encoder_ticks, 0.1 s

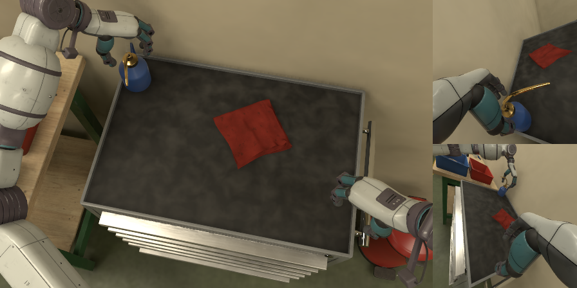R joints 149 65 -72 133 -72 77 -154, 502 -141 176, 1 0 -100, 66 75 1, 60, tips 21 17 153, 30 98 154, 6 98 154. L joints 133 60 -70 75 109 -85 -35, 810 441 135, 0 0 -100, -60 80 -1, 68, tips 21 -14 153, 30 -102 155, 5 -102 154. Torso joints 279. Camera 270 101 1030, 36 8 -93, 20 -98 -1
3745,2785,1227,3558,1229,2919,301,60,21,17,153,30,98,154,6,98,154,3558,2736,1249,2902,3287,1079,1652,68,21,-14,153,30,-102,155,5,-102,154,279

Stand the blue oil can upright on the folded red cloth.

3745,2785,1227,3558,1230,2920,301,60,21,18,153,30,99,154,5,98,154,3537,2745,1252,2916,3285,1097,1649,69,21,-14,153,30,-103,154,5,-102,154,279
